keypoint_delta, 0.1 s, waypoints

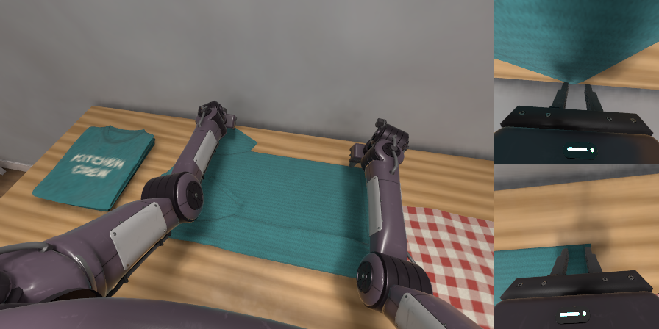R 384 624 488, 7 94 34, 98 0 -20, 32. L -86 626 695, 12 78 62, -98 0 20, 31. Base. Head 12 52. Camera 1480, 0 79 62, 100 0 0

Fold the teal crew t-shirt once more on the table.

R503514501501499500501499501 L503512501500500500500501499 B499500500 E502500
